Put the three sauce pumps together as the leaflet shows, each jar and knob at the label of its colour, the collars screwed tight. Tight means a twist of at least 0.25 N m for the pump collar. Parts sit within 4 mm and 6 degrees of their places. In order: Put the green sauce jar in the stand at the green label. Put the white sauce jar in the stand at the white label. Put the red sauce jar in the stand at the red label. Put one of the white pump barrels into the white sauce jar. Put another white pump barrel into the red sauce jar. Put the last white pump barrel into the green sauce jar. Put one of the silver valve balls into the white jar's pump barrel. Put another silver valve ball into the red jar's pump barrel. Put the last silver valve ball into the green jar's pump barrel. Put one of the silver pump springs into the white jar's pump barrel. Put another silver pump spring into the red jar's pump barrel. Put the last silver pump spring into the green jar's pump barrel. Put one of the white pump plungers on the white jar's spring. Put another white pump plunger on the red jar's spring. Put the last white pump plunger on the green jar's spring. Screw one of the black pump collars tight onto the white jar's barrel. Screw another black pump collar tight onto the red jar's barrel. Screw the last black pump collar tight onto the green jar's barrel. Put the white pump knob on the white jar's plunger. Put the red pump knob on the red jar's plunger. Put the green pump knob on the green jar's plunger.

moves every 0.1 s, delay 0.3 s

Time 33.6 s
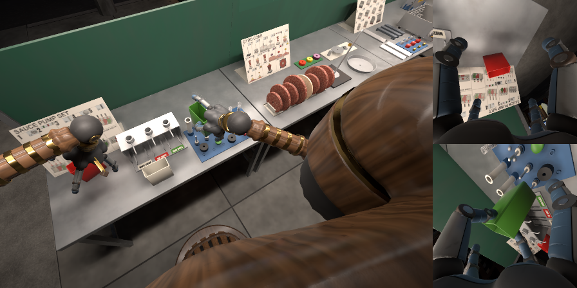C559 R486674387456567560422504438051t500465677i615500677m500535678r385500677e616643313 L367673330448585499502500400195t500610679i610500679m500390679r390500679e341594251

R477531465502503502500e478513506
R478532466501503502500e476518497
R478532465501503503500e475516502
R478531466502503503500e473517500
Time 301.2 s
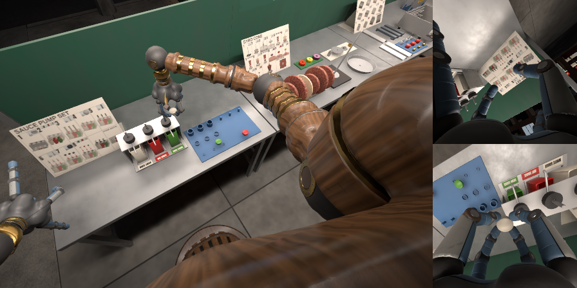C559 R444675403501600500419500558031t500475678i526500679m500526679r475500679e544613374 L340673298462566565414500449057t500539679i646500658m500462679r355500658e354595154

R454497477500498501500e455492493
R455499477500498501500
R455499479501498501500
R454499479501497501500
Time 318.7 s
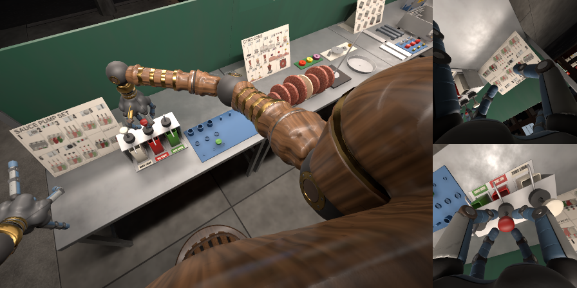C559 R412682391500600500421500562050t500466679i535500679m500536678r466500679e515611369 L340673298462566565414500449057t500539679i646500658m500462679r355500658e355595154

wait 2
R503486500
R508473501t500497500i502500500m500502500r497500500
R523472501500501500500
R538480501500502500500t500498500e532499510
R549494503499502500500e541506507
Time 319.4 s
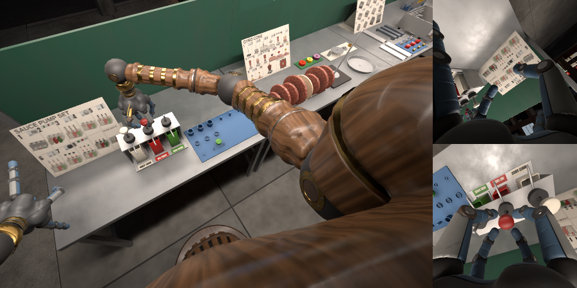C559 R413678392500600500421500562049t500466679i535500679m500535678r466500679e516610370 L340674298462566565414500449057t500539679i646500658m500462679r355500658e355595154

R553508503499502499500e544514501
R552519503499502499500e544517497
R550524503499502499500
R547526502499503500500
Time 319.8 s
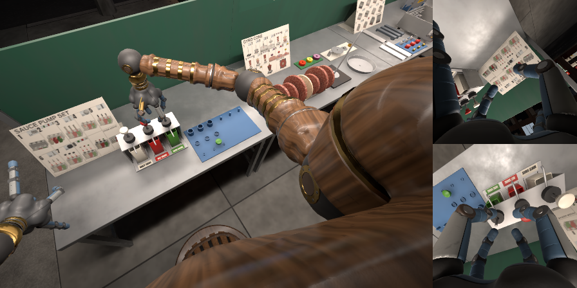C559 R430672393499600501423499564054t500463679i537500679m500537678r463500679e530610374 L340673298462566565414500449057t500539679i646500658m500462679r355500658e354595154

R546527501500503500500
R545528501500503499500e536516487
R544529502499503499500e534514487
R544530502499503499500e533515485
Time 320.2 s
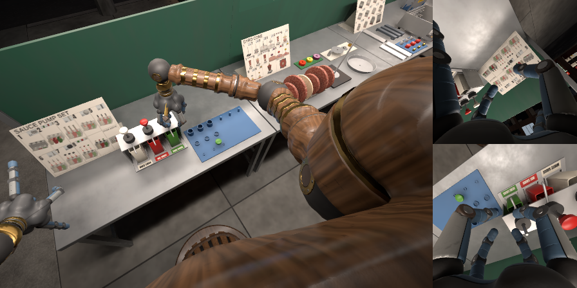C559 R451682394499600501426499567054t500463679i537500679m500537678r463500679e551619371 L340673298462566565414500449057t500539679i646500658m500462679r355500658e354595154

R543531502500503500500e532515483
R542531502500503500500
R542531502500503499500
R542531501500503499500
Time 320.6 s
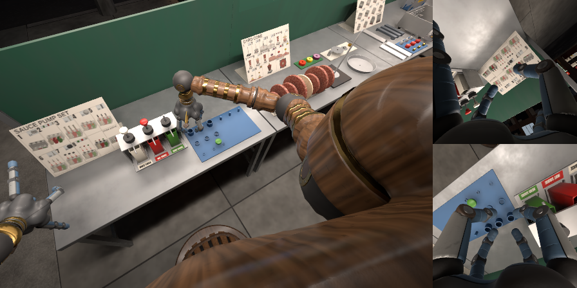C559 R468694395500600500428500570054t500463679i537500679m500537678r463500679e568627364 L340673298462566565414500449057t500539679i646500658m500462679r355500658e354595154

R542531501500503500500e528509480
R542532500500503500500
R539533501500502500500
R527530501500502500500
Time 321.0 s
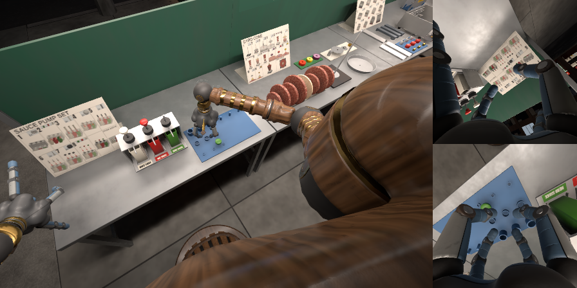C559 R488710397500600500432500573054t500463679i537500679m500537678r463500679e582633355 L340673298462566565414500449057t500539679i646500658m500462679r355500658e354595154

R514525501
R505515500
hold
R501499499
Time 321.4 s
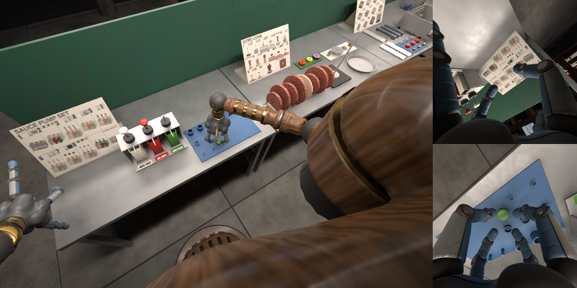C559 R501723397499600500434500575054t500463679i537500679m500537678r463500679e591638346 L340673298462566565414500449057t500539679i646500658m500462679r355500658e353595154

hold
hold
hold
R501508500
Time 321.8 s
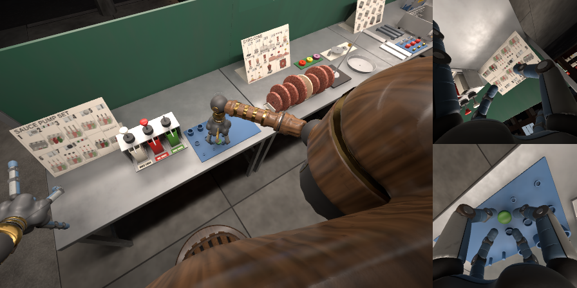C559 R503727397500600500434500575054t500463679i537500679m500537678r463500679e592639344 L340673298462566565414500449057t500539679i646500658m500462679r355500658e354595154

R502516500500499500500t500503500i497500500m500498500r503500500
R502518500t500505500i495500500m500496500r505500500e495502501
R502515500i495500500
R502508499t500505500i495500500m500496500r505500500
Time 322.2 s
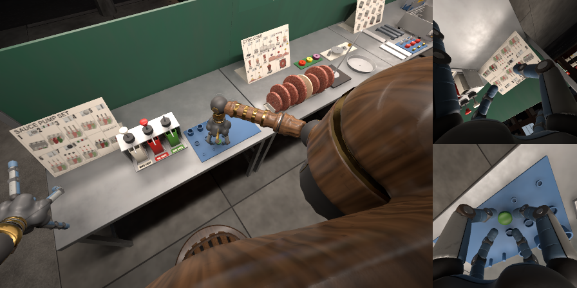C559 R503730398500600500434500575054t500463679i537500679m500537678r463500679e591639344 L340673298462566565414500449057t500539679i646500658m500462679r355500658e354595154

Rt500505500i495500500m500496500r505500500
Rt500505500i494500500m500496500r505500500
Rt500505500i494500500m500496500r505500500
Rt500505500i494500500m500496500r505500500
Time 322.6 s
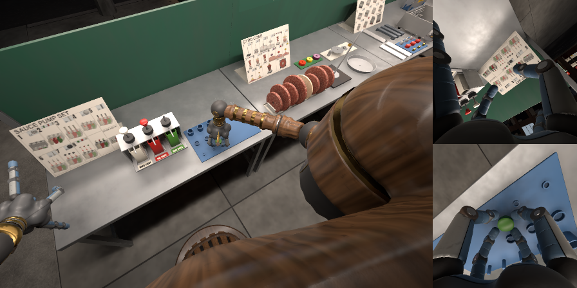C559 R503735397500600500434500575045t500468679i532500679m500533679r468500679e590640344 L340673298462566565414500449057t500539679i646500658m500462679r355500658e354595154

Rt500505500i499500499m500495500r501500500
R501498500t500502499i495500498m500497499r504500498
R500487500t500506496i488500494m500491495r511500494
R497475500t500510494i482500491m500485492r517500491
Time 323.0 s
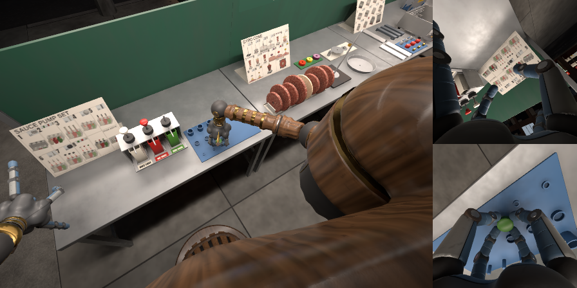C559 R504735398500600500434500575034t500475679i527500680m500529679r473500680e590640344 L340673298462566565414500449057t500539679i646500658m500462679r355500658e354595154

R489472500500499500500i482500491m500484492r517500492
R480473501500497500500m500485493
R470471503500496500500
R463468503500496500500r516501492e474486526
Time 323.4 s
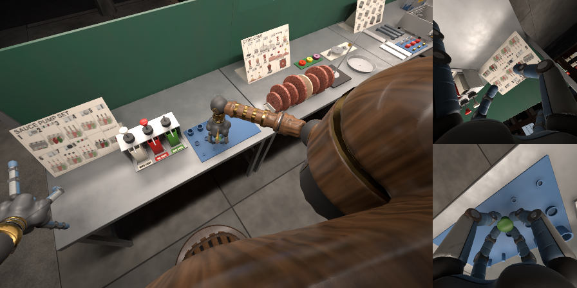C559 R503729398500600500434500575032t500476678i525500679m500528678r474500678e591639344 L340673298462566565414500449057t500539679i646500658m500462679r355500658e354595154

R460467503500495500500e470484528
R459466503500495500500e467484526
R459465503500495500500
R461465505500495500500
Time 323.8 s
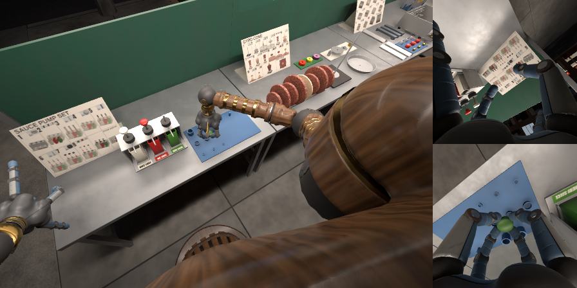C559 R488714399500600500429500571032t500476678i525500679m500527678r474500678e583634353 L340673298462566565414500449057t500539679i646500658m500462679r355500658e354595154

R460466505500495501500
R459467504500494501500
R460467503500494500500e462477519
R461466504500495500500e462475518
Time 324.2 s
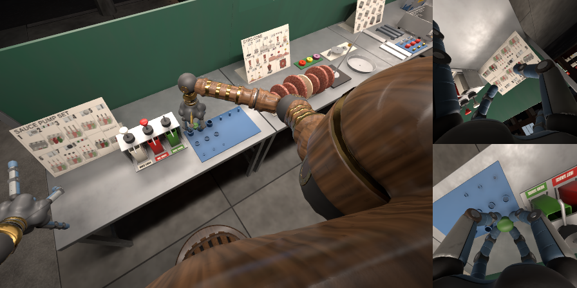C559 R469699401501600500424500565032t500476678i525500679m500527678r474500678e569627363 L340673298462566565414500449057t500539679i646500658m500462679r355500658e354595154

R461466504500495501500e462477514
R462468503500495501500e462478511
R466471503501495501500e465479509
R472477503501495501500
